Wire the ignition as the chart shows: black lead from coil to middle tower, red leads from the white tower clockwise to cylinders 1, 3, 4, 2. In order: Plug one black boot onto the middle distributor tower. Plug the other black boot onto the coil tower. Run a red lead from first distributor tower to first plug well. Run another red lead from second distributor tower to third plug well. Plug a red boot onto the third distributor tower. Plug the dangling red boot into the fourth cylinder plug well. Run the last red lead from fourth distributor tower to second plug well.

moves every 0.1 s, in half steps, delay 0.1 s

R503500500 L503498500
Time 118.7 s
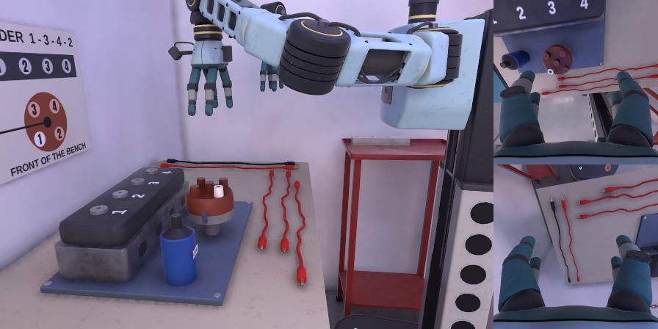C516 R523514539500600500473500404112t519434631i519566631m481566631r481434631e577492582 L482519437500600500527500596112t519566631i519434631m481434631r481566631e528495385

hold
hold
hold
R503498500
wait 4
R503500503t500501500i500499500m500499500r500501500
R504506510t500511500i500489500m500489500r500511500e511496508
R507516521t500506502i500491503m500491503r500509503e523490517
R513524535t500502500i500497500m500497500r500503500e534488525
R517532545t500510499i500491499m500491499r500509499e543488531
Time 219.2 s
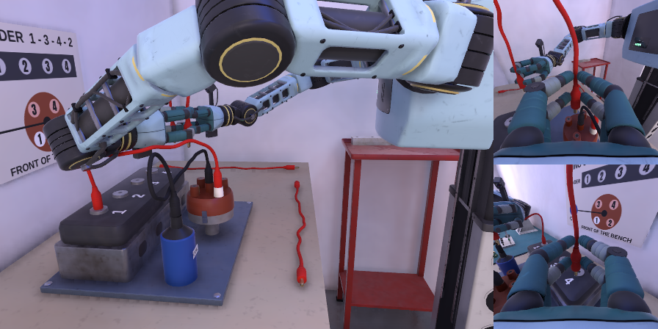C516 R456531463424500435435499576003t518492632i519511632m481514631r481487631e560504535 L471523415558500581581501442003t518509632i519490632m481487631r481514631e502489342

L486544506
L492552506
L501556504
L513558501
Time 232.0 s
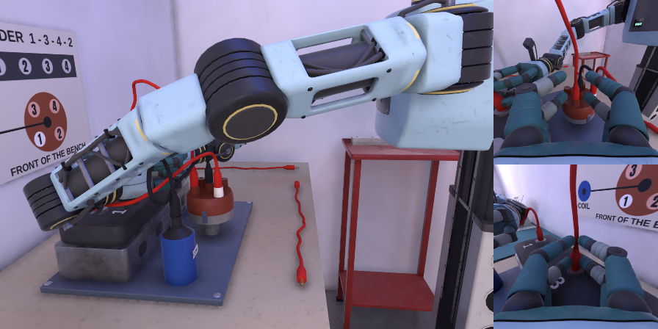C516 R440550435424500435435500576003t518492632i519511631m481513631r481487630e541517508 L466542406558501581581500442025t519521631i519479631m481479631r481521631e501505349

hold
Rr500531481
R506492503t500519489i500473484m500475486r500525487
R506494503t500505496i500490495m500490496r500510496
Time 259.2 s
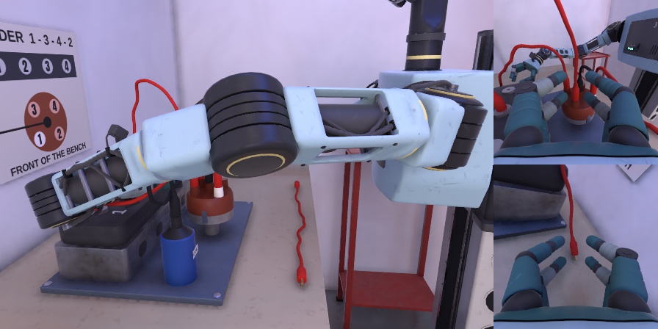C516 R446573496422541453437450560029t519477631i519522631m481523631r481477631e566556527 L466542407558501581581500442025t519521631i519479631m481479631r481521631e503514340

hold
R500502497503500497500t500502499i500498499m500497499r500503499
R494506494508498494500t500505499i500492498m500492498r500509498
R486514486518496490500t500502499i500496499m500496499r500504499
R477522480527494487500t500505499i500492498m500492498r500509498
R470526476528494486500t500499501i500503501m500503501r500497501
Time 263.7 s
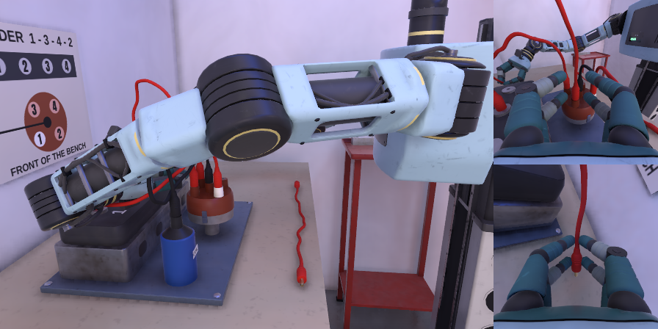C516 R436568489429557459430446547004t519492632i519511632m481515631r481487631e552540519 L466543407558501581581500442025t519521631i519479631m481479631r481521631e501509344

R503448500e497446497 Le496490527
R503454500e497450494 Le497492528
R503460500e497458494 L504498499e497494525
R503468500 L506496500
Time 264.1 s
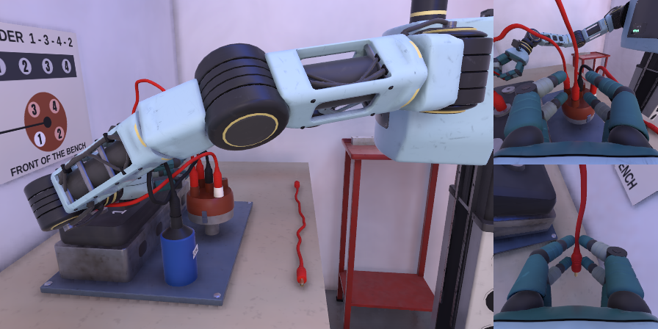C516 R436560489429557459430446547004t519492632i519511632m481515631r481487631e552531519 L466543406558501581581500442025t519521631i519479631m481479631r481521631e501507347

R503478500e497478497 Le500500514
hold
hold
L503498500
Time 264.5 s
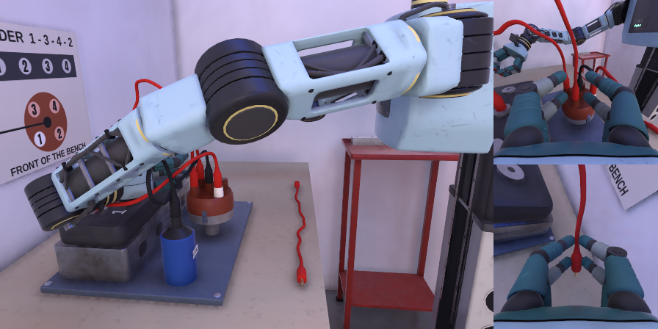C516 R436556489429557459430446547004t519492632i519511632m481515631r481487631e552527518 L466542406558501581581500442025t519521631i519479631m481479631r481521631e501506349

hold
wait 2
R503490494496502501500
R506482489490502502500
R507468479480504503500
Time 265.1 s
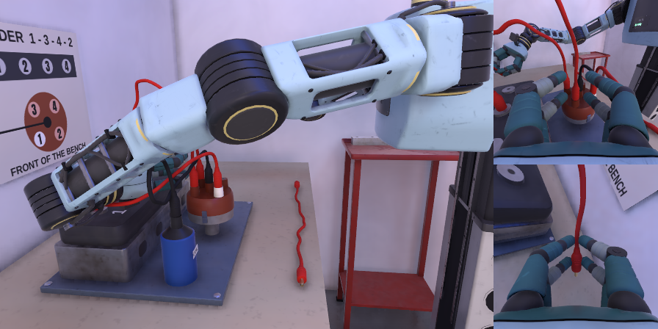C516 R436555489428556458430447548004t519492632i519511632m481515631r481487631e552527519 L466542406558501581581500442025t519521631i519479631m481479631r481521631e501506349

R508456469472506506500
R509446456463508506500
R512442448458508506500
R512446442453508508500
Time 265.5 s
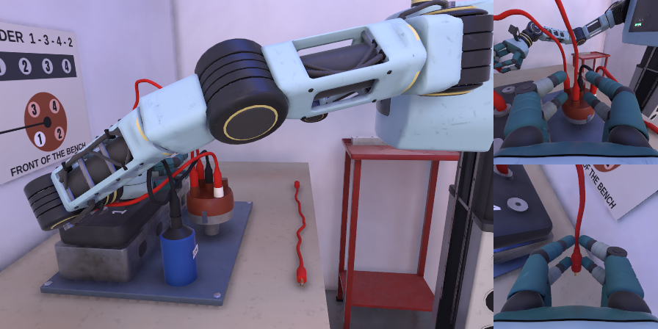C516 R437549484426548453433453557004t518492632i519511632m481515631r481487631e554528519 L466542406558501581581500442025t519521631i519479631m481479631r481521631e501506349

R515456439453508508500
R516468438452508509500
R518476436453508508500
R521484436453508508500
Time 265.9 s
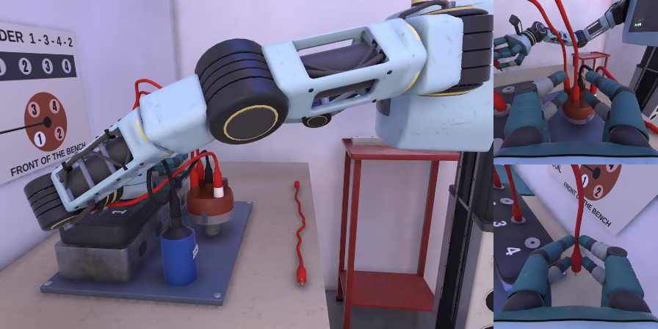C516 R438542475422533447438466570004t518492632i519511632m481515631r481487631e556532519 L466542406558501581581500442025t519521631i519479631m481479631r481521631e501506349

R522488435453510508500
R520490433452510509500
R519494432452510509500
R516504432456508508500
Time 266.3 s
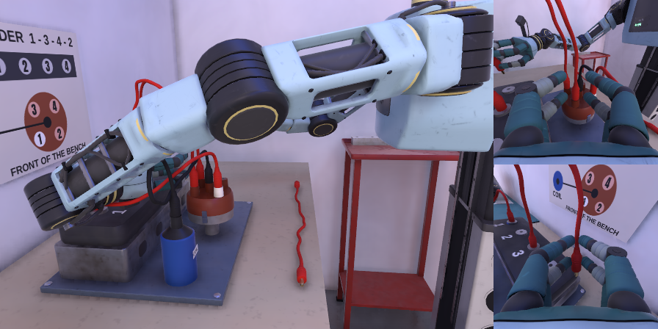C516 R441540465418516445443482580004t518492632i519511632m481515631r481487631e560539515 L466542406558501581581500442025t519521631i519479631m481479631r481521631e501506349

R513514435460506506500
R509522450470506505500
R505524466479504504500
hold
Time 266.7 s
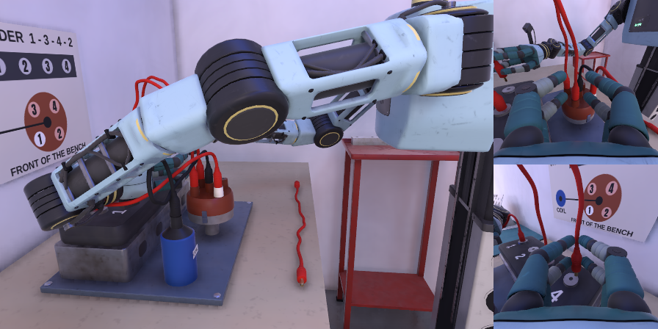C516 R442542455416502446446497584004t518492632i519511632m481515631r481487631e562546508 L466542406558501581581500442025t519521631i519479631m481479631r481521631e501506349

R503508491
R501502499497502500500
R503500500
hold
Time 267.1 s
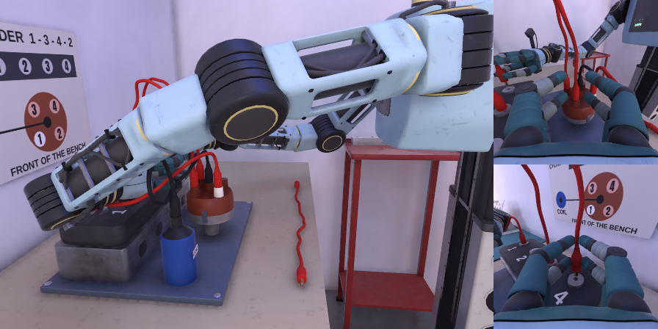C516 R442544454415499447447500585004t518492632i519511632m481515631r481487631e563548504 L466542406558501581581500442025t519521631i519479631m481479631r481521631e501506349

hold
R503500500
R503502500
R504504499
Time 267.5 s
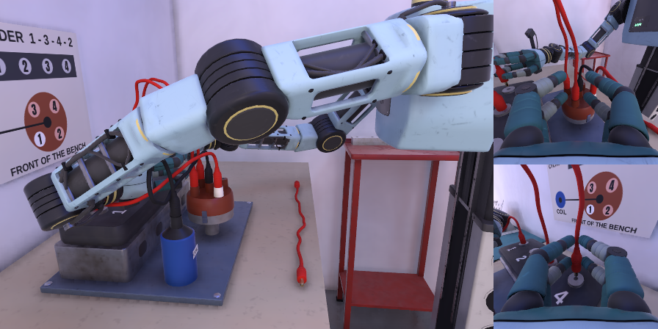C516 R442544454415500447447500585004t518492632i519511632m481515631r481487631e563549504 L466542406558501581581500442025t519521631i519479631m481479631r481521631e501506349

R504506499
R504508499
R503510500
R503512500
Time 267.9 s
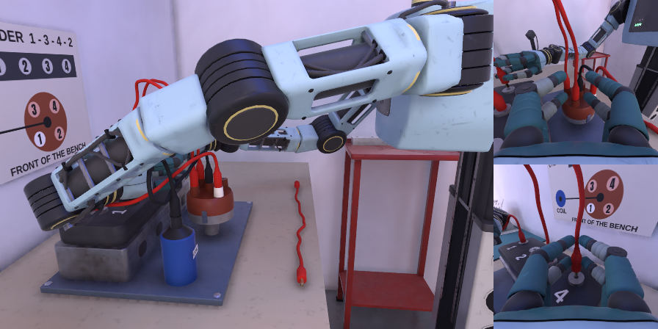C516 R442545454415500447447500585004t518492632i519511632m481515631r481487631e563549504 L466542406558501581581500442025t519521631i519479631m481479631r481521631e501506349

R503510500
R503506500
hold
hold
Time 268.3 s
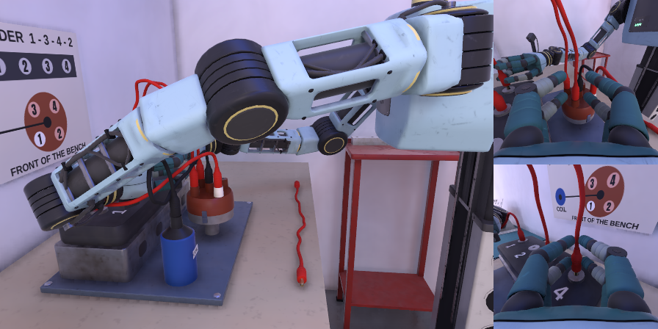C516 R442547454415499447447500585004t518492632i519511632m481515631r481487631e564550502 L466542406558501581581500442025t519521631i519479631m481479631r481521631e501506349

hold
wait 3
R504498501
hold
hold
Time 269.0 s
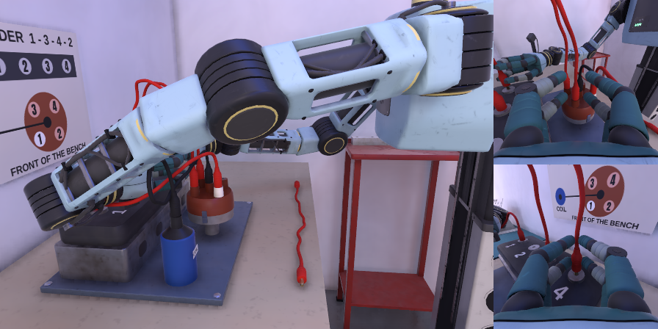C516 R442547454415499447447500585004t518492632i519511632m481515631r481487631e564550502 L466542406558501581581500442025t519521631i519479631m481479631r481521631e501506349

R504504501t500518491i500477488m500480491r500519491
R504508501t500525486i500468480m500470484r500529484
R503512500t500527484i500465477m500467481r500532481
R503516500
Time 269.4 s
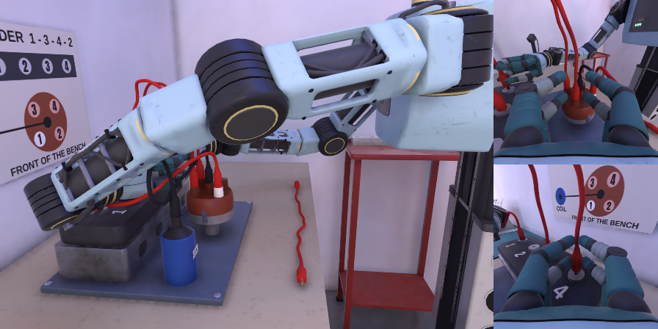C516 R443548454415499447447500585003t518492632i519511632m481515631r481488630e564551501 L466542406558501581581500442025t519521631i519479631m481479631r481521631e501506349

R501518501i500465477
R503522503
R503522503
R504526504
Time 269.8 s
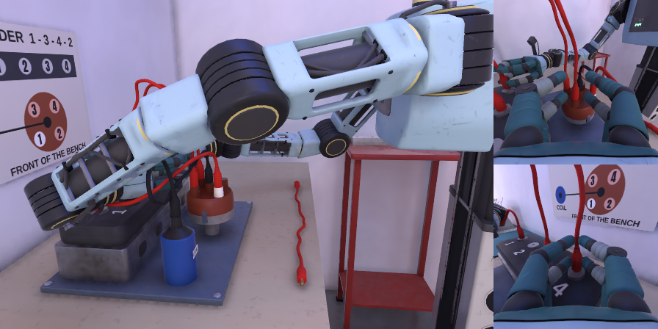C516 R443549454415499447447500585003t518492632i519511632m481515631r481488630e564552499 L466542406558501581581500442025t519521631i519479631m481479631r481521631e501506349

R503526503
R503526503
R503522503
hold
